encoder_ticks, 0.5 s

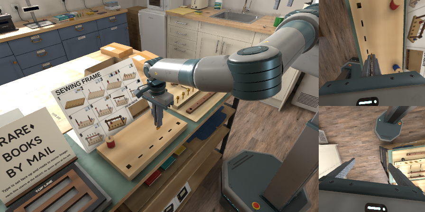R joints 112 56 -79 124 -62 107 -107, 437 -278 430, 0 0 -100, 0 100 0, 128. L joints 84 111 -103 106 88 -72 -78, 265 707 110, 0 -1 -100, 96 29 0, 4. Torso joints 817. Base. Camera -259 1015 679, 67 -41 -62, -53 -85 -2
3326,2682,1149,3454,1339,3261,833,128,3005,3309,877,3255,3044,1231,1162,4,817,0,0,2048

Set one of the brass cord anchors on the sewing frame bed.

3327,2682,1149,3452,1340,3262,832,128,3011,3318,837,3023,3116,1264,911,0,815,0,0,2048
